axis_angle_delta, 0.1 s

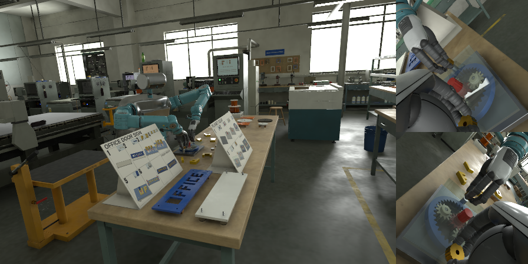R 492 -114 62, 1 8 -100, -9 99 8, 16, tips 14 32 124, 21 64 125, 4 61 125. L 449 50 63, 2 2 -100, -33 94 1, 15, tips 18 -32 123, 20 -61 124, 4 -62 124. Base. Camera 1463 -1292 518, -57 79 -23, 82 57 -6

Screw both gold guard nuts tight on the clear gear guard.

right position: 0.1 0.0 0.0; rotation: 0.03 0.06 -1.00 15.8; gripper: 0.1; thumb: 0.3 1.4 -0.4; index: -0.1 -0.9 -0.3; middle: 0.0 -0.4 -0.2
left position: 0.3 -0.2 0.1; rotation: 0.00 0.02 -1.00 15.8; gripper: 0.0; thumb: -0.2 -2.1 -0.8; index: 0.0 1.3 -0.5; middle: 0.0 0.7 -0.3
base: 0.0 0.0 0.0
